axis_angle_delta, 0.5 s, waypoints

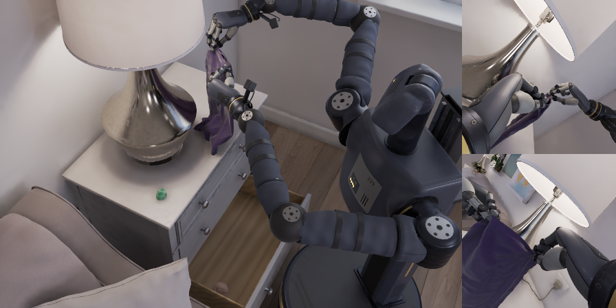R 379 -570 1078, 53 6 -84, 84 10 54, 0, tips 18 42 124, 25 52 126, 6 46 124, -10 43 56, -22 42 51. L 378 -437 1087, -43 -90 -7, -90 43 -7, 0, tips 14 -41 126, 25 -48 125, 6 -51 127, -10 -43 56, -22 -42 51. Camera 692 661 2007, -19 -63 -75, -96 28 1

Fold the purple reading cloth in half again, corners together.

right position: -2.1 -0.1 -2.5; rotation: -0.12 0.99 -0.01 6.0; thumb: 0.2 3.0 -1.6; index: -0.7 -1.9 -0.9; middle: -0.1 -1.2 -0.8; ring: 0.0 0.0 0.0; little: 0.0 0.0 0.0
left position: -2.0 -0.1 -2.5; rotation: 0.65 -0.73 -0.21 2.0; thumb: 0.6 -4.0 -2.0; index: -0.7 1.7 -0.9; middle: -0.2 2.1 -1.3; ring: -0.1 0.0 0.0; little: 0.1 0.1 0.0
